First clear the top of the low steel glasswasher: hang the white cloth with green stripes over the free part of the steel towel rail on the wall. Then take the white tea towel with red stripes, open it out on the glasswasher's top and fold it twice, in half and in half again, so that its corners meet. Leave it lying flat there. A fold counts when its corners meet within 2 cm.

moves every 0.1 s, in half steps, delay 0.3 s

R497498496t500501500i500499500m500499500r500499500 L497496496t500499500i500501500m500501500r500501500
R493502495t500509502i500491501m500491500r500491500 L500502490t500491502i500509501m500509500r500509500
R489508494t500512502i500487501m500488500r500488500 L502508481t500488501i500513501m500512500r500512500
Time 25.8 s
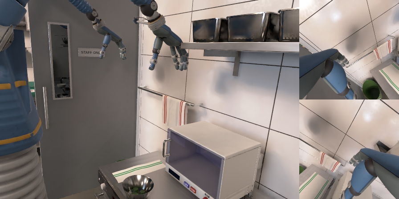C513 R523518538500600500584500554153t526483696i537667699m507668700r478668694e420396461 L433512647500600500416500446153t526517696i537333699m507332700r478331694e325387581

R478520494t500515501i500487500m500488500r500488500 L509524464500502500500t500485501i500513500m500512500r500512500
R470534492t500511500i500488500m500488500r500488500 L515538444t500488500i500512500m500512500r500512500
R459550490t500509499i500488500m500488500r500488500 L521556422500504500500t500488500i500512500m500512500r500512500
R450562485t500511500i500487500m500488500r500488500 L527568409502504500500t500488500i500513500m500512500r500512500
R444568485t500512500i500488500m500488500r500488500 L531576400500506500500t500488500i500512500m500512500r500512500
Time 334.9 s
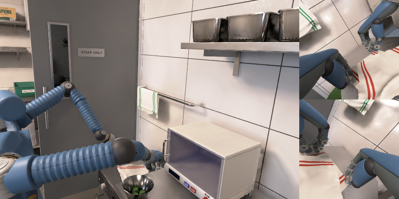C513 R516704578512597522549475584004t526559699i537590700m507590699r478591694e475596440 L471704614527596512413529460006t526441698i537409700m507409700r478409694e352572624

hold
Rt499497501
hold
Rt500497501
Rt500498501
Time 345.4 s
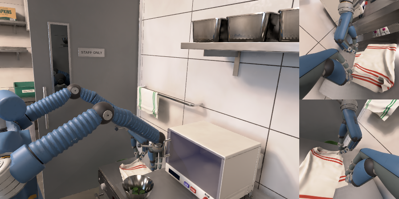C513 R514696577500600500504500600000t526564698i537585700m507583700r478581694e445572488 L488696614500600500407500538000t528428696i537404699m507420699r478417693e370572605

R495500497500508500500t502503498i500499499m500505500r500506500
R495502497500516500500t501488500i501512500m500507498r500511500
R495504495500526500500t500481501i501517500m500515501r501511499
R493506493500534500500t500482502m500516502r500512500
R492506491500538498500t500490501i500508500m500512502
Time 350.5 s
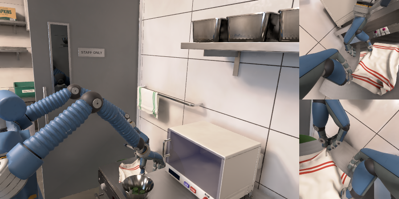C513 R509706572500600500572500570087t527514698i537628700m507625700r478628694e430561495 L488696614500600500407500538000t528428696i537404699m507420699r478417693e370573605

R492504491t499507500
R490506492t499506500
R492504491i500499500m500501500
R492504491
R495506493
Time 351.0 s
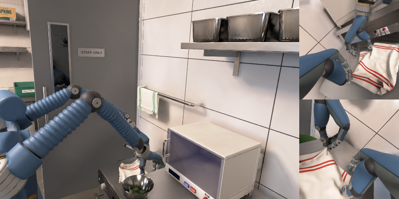C513 R508706570499600500572501570077t526523698i537626700m507626700r478628694e430560494 L488696614500600500407500538000t528428696i537404699m507420699r478417693e370573605

Ri500500499
Rt500499500
Rt500498500i500501500
hold
R495504495t500497500
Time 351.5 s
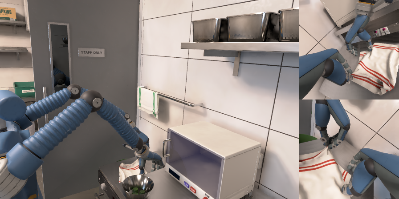C513 R507706570499600500572501570074t526526698i537625699m507627700r478628694e430559493 L488696614500600500407500538000t528428696i537404699m507420699r478417693e370573605

R495494495t500496500
R496486493t500503500i500496500m500496500r500496500
R497478486505498497500t500511500i500488500m500488500r500488500
R495474476507498493500i500488500m500488500r500488500
R494478469511498492500t500506499i500497499m500498499r500494500e593498386
R493486465513496491500t500501500i500498500m500497500r500497500
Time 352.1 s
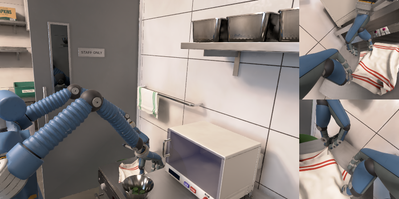C513 R507704569500600500571500570067t527529698i537621700m507622700r478623694e431558490 L488696614500600500407500538000t528428696i537404699m507420699r478417693e370573605

R496490462513496491500t500504500i500496500m500497500r500494500
R494494460513494491500t500498500i500501500m500500501r500499500
R495496464513494491500t500503500i500499500m500499500e570544402
R493496465513496491500t500499500e560546413
R495498473511496494500e543540438
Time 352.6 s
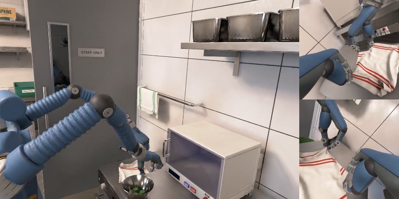C513 R507700562510599508569487571051t527536698i537614699m507614700r478612694e452558460 L488696614500600500407500538000t528428696i537404699m507420699r478417693e370573605

Re525526471
R497500495
hold
L496498501
hold
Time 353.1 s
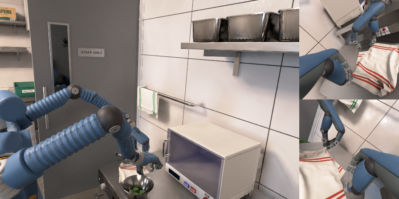C513 R506699558516597516566477571052t527536698i537613699m507614700r478615694e461564445 L488696614500600500407500538000t528428696i537404699m507420699r478417693e370573605

hold
hold
R496496501
hold
hold
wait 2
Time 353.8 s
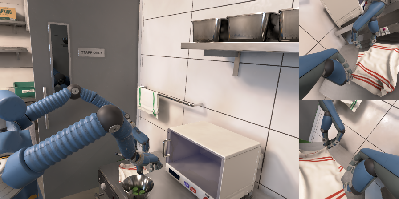C513 R506700558515598516567479572052t527536698i537613699m507614700r478615694e460564445 L488696614500600500407500538000t528428696i537404699m507420699r478417693e370573606

R498502498
R495510497
R493518493500502500500
R490522492
R493518493
R495510497
R498506498498500500500
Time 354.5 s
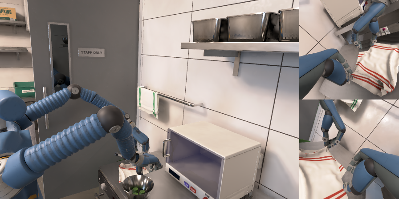C513 R505702557515598516567479571052t527536698i537613699m507614700r478615694e462566445 L488696614500600500407500538000t528428696i537404699m507420699r478417693e370573606

R498504498
R498502498t500499501
hold
Rt500498501
L498496498
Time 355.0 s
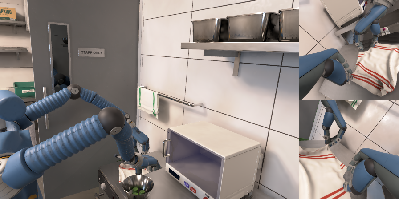C513 R505704557514598515567480571050t527537697i537613699m507614700r478615694e461566446 L488696614500600500407500538000t528428696i537404699m507420699r478417693e370573606

Rt500497501
hold
R495502497t500496501
R488500492502500500500
R478500484
R469500476t499495500
R462500473t499495500
R460500471
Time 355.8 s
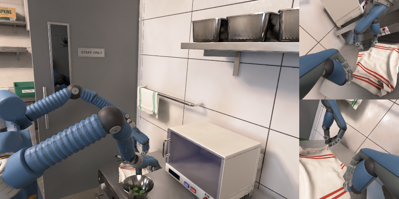C513 R504703556514598515567480571050t527538698i537613699m507614700r478615694e462565445 L488696614500600500407500538000t528428696i537404699m507420699r478417693e370573606

R460502471
R459502469t500497500
R464502473
R471502477500500500500t501497500
R480502484t501498500
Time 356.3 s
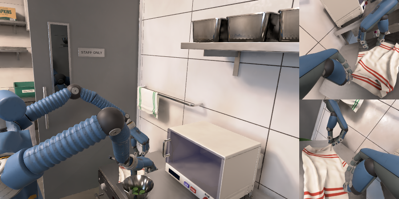C513 R496703550515598516567478571052t526535698i537613699m507614700r478615694e462565439 L488696614500600500407500538000t528428696i537404699m507420699r478417693e370573606

hold
hold
hold
Rt500497501
hold
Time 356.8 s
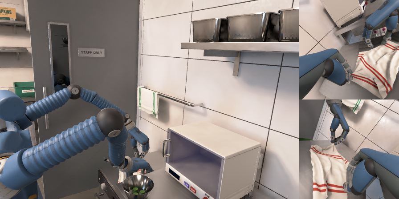C513 R491703547515598516567478571051t526536697i537613699m507614700r478615694e462564437 L488696614500600500407500538000t528428696i537404699m507420699r478417693e370573606

R498496500
R498490498t500496501
R498482500t500500501i500498501m500498500r500498500
R504468509500496500500t500505499i500499500r500494500
R515460524500494500500t501513498i500495499m500496499r500494500
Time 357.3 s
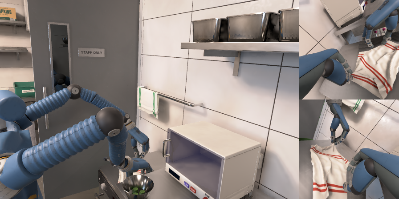C513 R491703547514598516567479571053t526535698i537613699m507614700r478615694e462564437 L488696614500600500407500538000t528428696i537404699m507420699r478417693e370573606

R534464548500488500500t500502500i500499500m500499500r500501500
R549474570500484498500i500501500m500501500r500503500
R563486589500480498500
R569492598502478498500t500498500i500501500
R571494600504480497500
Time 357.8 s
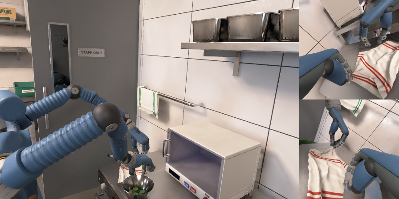C513 R496697554513598516562479575045t527540698i537611700m507611699r478612694e459560441 L488696614500600501407500538000t528428696i537404699m507420699r478417693e370573605

R567498593504482497500
R554506579505486495500
R541514563505490495500
R524520540
R513516524
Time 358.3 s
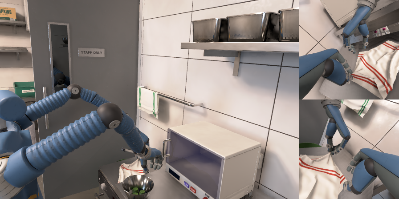C513 R512697575508598517549481585048t526538698i537612700m507612699r478612694e458566459 L488696614500600500407500538000t528428696i537404699m507420699r478417693e370572605

R504508509
hold
hold
R498498498
hold
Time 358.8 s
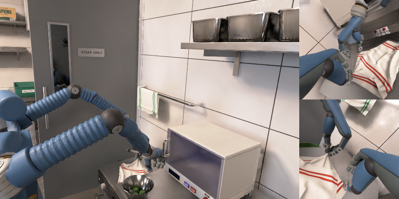C513 R516701581510598518547479586048t526538698i537612700m507612699r478613694e460573462 L488696614500600500407500538000t528428696i537404699m507420699r478417693e370572606

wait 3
R500496498
hold
hold
R500498498
R498504498
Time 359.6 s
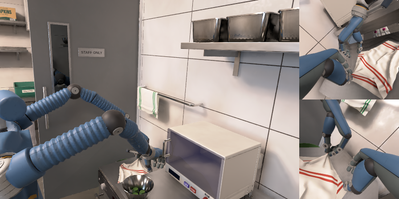C513 R516701581510598519547478585048t526538698i537612700m507612699r478613694e461573461 L488696614500600500407500538000t528428696i537404699m507420699r478417693e370572606

R498508498
R498512498502502498500
R499508496
R497506496
hold
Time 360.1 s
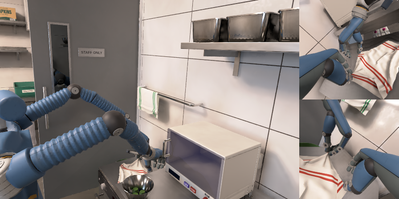C513 R516703581511597519548478585048t526538698i537612700m507612699r478613694e462575461 L488696614500600500407500538000t528428696i537404699m507420699r478417693e370572606

R498500498
hold
hold
R502500502
R511500504t500499500
R522500510
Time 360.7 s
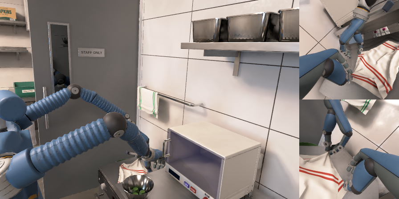C513 R516703581511597519548478585047t526538698i537612700m507612699r478613694e462576460 L488696614500600500407500538000t528428696i537404699m507420699r478417693e370572606

R534500516
R539500521
R544500524t500499500
R543500522
R543500522502500498500t499498500
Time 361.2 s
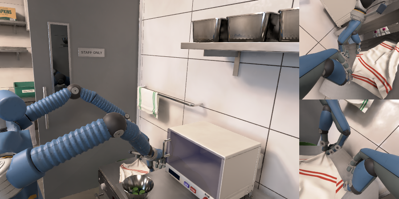C513 R521703584510598519548478585048t527538698i537612700m507612699r478613694e462578465 L488696614500600500407500538000t528428696i537404699m507420699r478417693e370572605

R538498519
R532498516
R520498510t498499501
hold
hold
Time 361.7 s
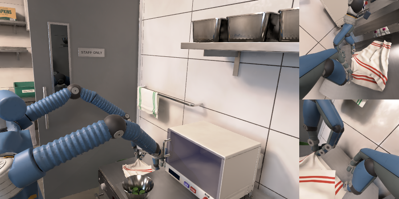C513 R531704589509598518548479585048t528538698i537612700m507612699r478613694e460583472 L488696614500600500407500538000t528428696i537404699m507420699r478417693e370572605

R500500498
Rt497498500
hold
Rt496498500
hold
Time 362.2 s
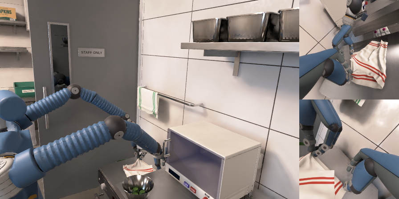C513 R532703590511598519548478585048t528538698i537612700m507612699r478613694e461584472 L488696614500600500407500538000t528428696i537404699m507420699r478417693e370572606

R498496498500500500500
R498492498
R499484496t496499499
R493474487t500500499
R484464473t502501500
R467466449500504500500
R454478423498508500500
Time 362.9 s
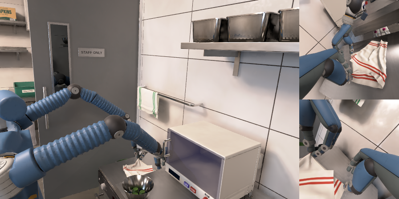C513 R532702589510598519548478585049t524537698i537612700m507612699r478613694e460582472 L488696614500600500407500538000t528428696i537404699m507420699r478417693e370572606

R442490405496510503500
R439498398495510503500
R442508403495508505500
R449516416495506505500
R464522440
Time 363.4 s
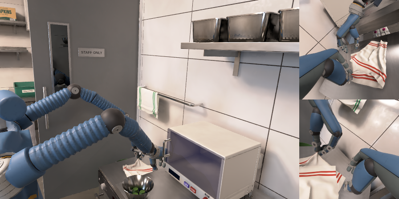C513 R522697573513597519553477581048t526538698i537612700m507612699r478613694e461569456 L488696614500600500407500538000t528428696i537404699m507420699r478417693e370572606

R477522466
R489516486
hold
R498500498496500503500
R498496498
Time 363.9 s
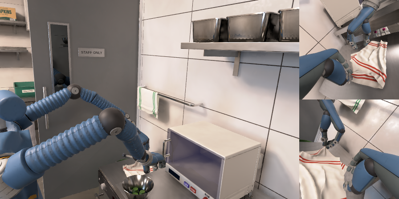C513 R515701561513598517556478580048t526538698i537612700m507612699r478613694e462567446 L488696614500600500407499538000t528428696i537404699m507420699r478417693e370573606

hold
hold
R496500501
R496506503
R495512503498502500500
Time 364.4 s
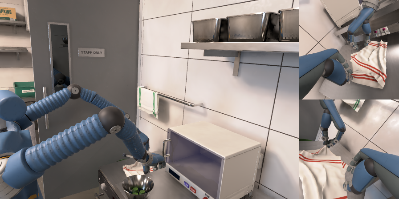C513 R514701560511598516556480580048t526538698i537612700m507612699r478613694e461566448 L488696614500600500407500538000t528428696i537404699m507420699r478417693e370572605

R496514503
R495512503
R496506501
R496504501t501500500
R498502500
